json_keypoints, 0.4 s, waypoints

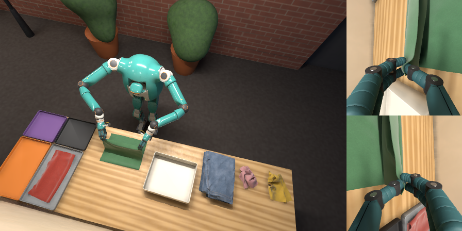R 630 -136 954, 69 34 -64, 68 0 74, 0, tips 0 -5 146, 12 1 145, -12 7 148. L 628 179 952, 69 -34 -64, -68 -1 -74, 0, tips 0 4 146, 12 -4 147, -12 -5 147. Base. Camera 1099 491 2483, -48 -7 -87, -23 97 5
{"right": {"points": [546.7, -177.0, 1030.5, 622.9, -135.7, 946.9, 636.5, -135.7, 961.6], "thumb": [0.0, -5.0, 146.3], "index": [11.5, 0.8, 145.1], "middle": [-11.5, 7.4, 147.8]}, "left": {"points": [544.3, 219.0, 1028.1, 620.8, 178.7, 944.2, 634.3, 178.9, 958.9], "thumb": [0.0, 3.8, 146.0], "index": [11.5, -4.3, 146.7], "middle": [-11.5, -4.7, 147.1]}, "base": [0.0, 0.0, 0.000]}

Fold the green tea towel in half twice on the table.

{"right": {"points": [504.9, -178.7, 985.8, 574.6, -137.0, 896.9, 589.5, -136.9, 911.0], "thumb": [0.0, 22.8, 127.9], "index": [11.5, -16.3, 134.5], "middle": [-11.5, -16.3, 135.0]}, "left": {"points": [504.6, 219.1, 982.9, 574.8, 178.7, 893.8, 589.4, 178.8, 907.5], "thumb": [0.0, -23.9, 128.0], "index": [11.5, 16.3, 135.5], "middle": [-11.5, 17.8, 135.0]}, "base": [0.2, 0.0, 0.000]}
